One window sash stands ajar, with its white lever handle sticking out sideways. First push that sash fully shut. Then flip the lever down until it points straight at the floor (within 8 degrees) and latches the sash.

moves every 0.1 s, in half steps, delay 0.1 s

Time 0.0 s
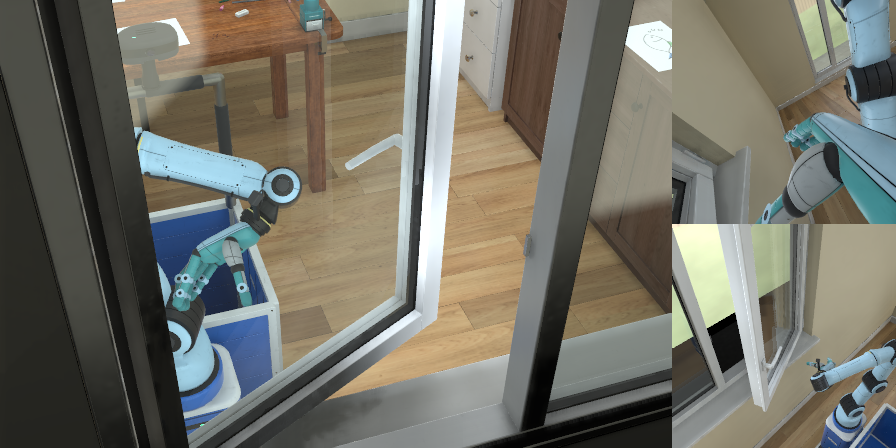C540 R436819570498553415403518514114t518487647i525624648m505625649r485625645l467623622e361773629

hold
R503498496500496500500t500503501i500499501m500499500r500499500l500499500
R507494492502490499500t500507502i500496501m500498500r500496500l500497501
R515486486503480501500t500503501i500497501m500497500r500497500l500498501
R523478478505470502500t500506502i500498501r500495500l500497502
R530470474504460505500t500515503i500495502m500495501r500496500
R533462473503454505500t500500499i500500499m500497500r500497500l500501500
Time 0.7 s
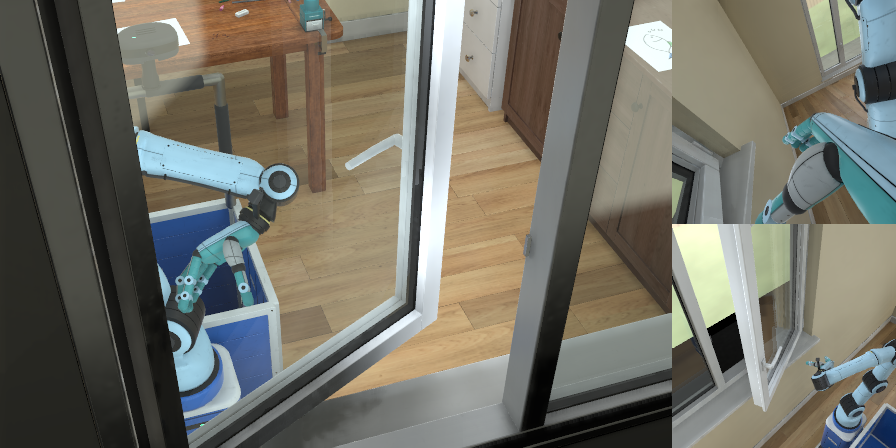C540 R439816567507554416402517503109t518494649i525619650m505622649r485620645l467620624e357774629

R537454475500450509500t500498499i500499499m500496500r500496500l500499500
R539448479499450512500t500495497i500502498m500496499r500496500l500497501
R541440484496450515500t500501499i500500498m500496500r500495500l500495502
R542434490495452518500t500503500i500498498m500495500r500495500l500497502
R543428497493454521500t500505500m500495500r500495500l500497501
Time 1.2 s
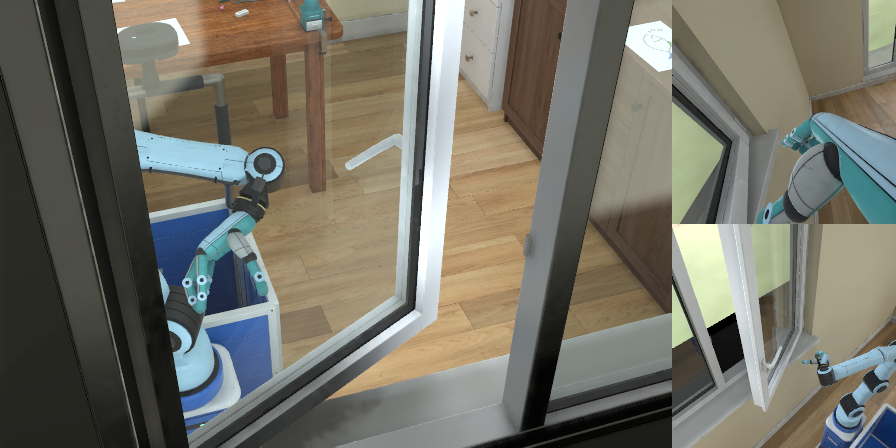C540 R447807563530557423405510470099t518497648i525613651m505615649r485614645l468611628e350777629

R542422504493456526500t500505500i500495499m500495500r500495500l500498501
R544416512490458529500t500507500i500493500m500493500r500495500l500497501
R545412520489460532500i500497500r500495500l500495502
R550408529487462533500t500506500i500496500m500493500r500495500l500492501
R552406537486464536500t500508500i500497500m500495500r500495500
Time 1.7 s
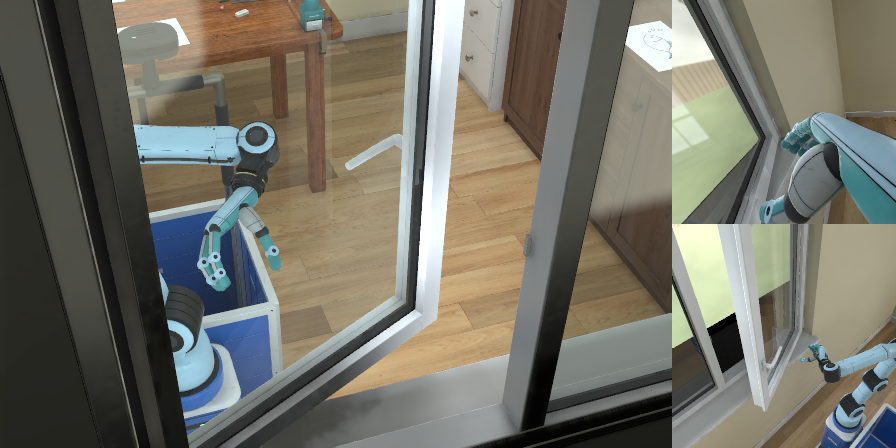C540 R457791565540560431418490444083t518505648i525606650m505606649r485606645l468607630e350777623

R553404545486466536500t500510500i500493500m500493500r500493500l500493500
R555402553485466537500t500510500i500491500m500495500
R556400559484466535500t500510500i500490500m500493500r500493500l500496500
R557398566482466536500t500508500i500490500m500492500r500495500l500496500
R560398568482466536500t500509500i500489500m500490500r500493500l500493500
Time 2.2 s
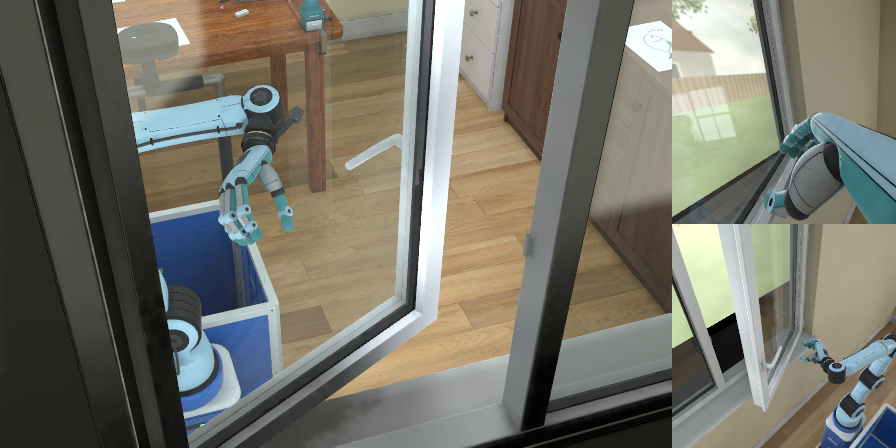C540 R467771575540564435439465429058t518519648i525594650m505596649r485596645l468597630e357774615

R561400570479468535500t500503500i500494500m500489500r500492500l500491500
R563400569479468535500t500504500i500494500m500489500r500490500l500490500
R566402570479468535500t500504500i500494500m500495500r500489500l500496500
R572402569479468535500t500507500i500493500m500495500r500489500l500496500
R579406566477468536500t500509500i500493500m500494500r500495500l500495500
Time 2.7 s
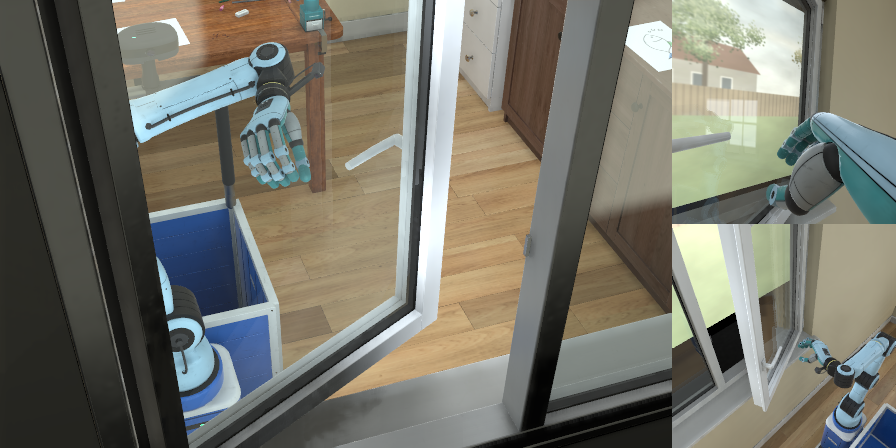C540 R480751589538566435468444424037t518527648i525582650m505582649r485582645l468586630e371770612

R589410563477470536500t500511500i500493500m500491500r500495500l500492500
R599414561478472537500t500511500i500493500m500495500r500495500l500490500
R610420557478476537500t500510500i500493500m500495500r500491500l500490500
R620428550477478540500t500505500i500493500m500495500r500495500l500495500
R621440543478480537500t500503500m500495500r500495500l500496500
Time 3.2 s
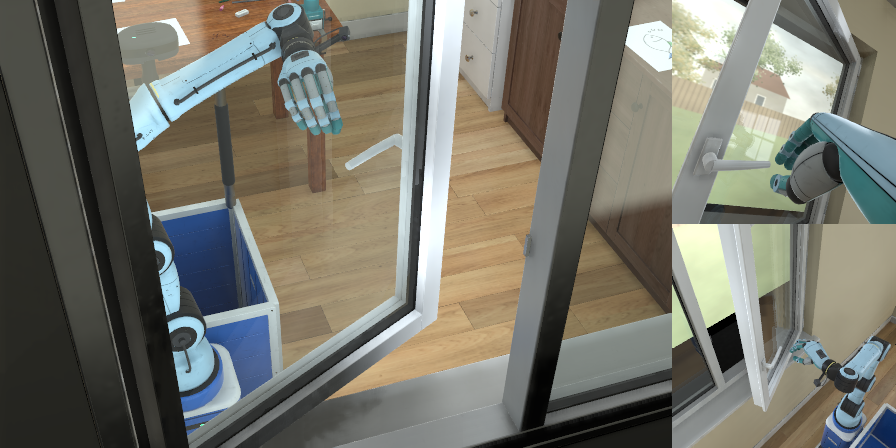C540 R498733601533566433499429430012t518542648i525571650m505573649r485571645l467573630e390766619

R612454534481484534500t500506498i500495498m500498499
R589468523486488525500t500501500i500499500m500497500
R563480514488492517500
R538490508494494510500i500501500
R520496504t500499500
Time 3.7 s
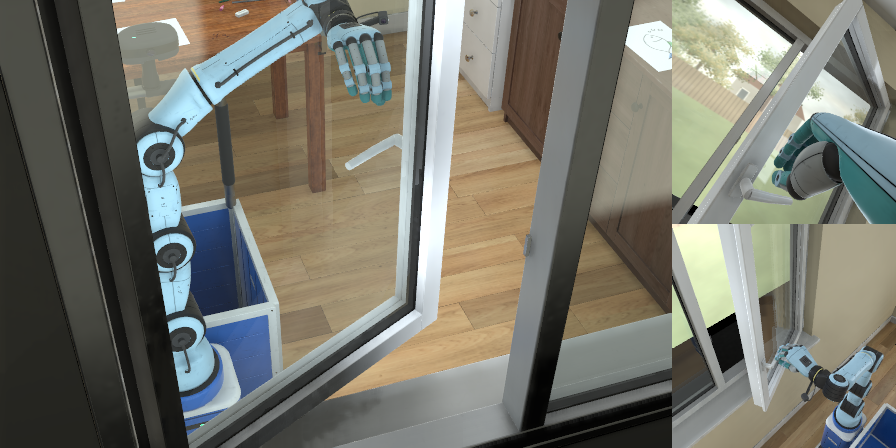C540 R516725607526565428520424438005t518545648i525567650m505567649r485568645l467570630e406766627

hold
hold
hold
hold
R501500497
R514500482
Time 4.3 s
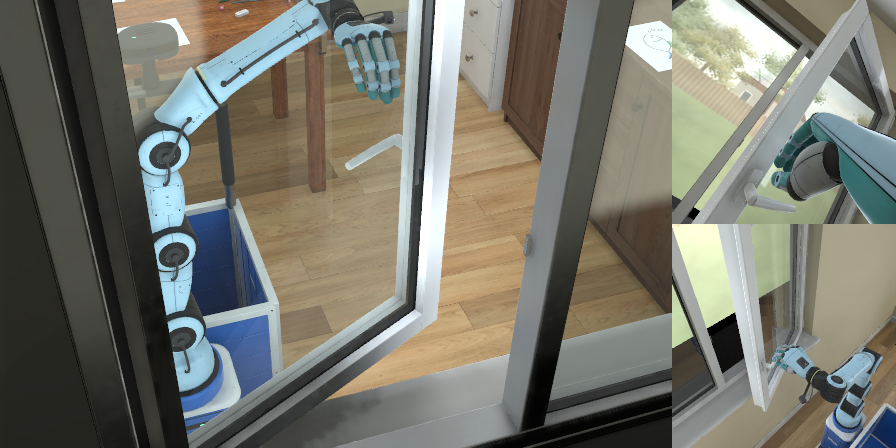C540 R518725607526565428522424439005t518544648i525567649m505567649r485568645l467570630e407766627

R526502467
R539502452
R543502448
R545502447
R549502445
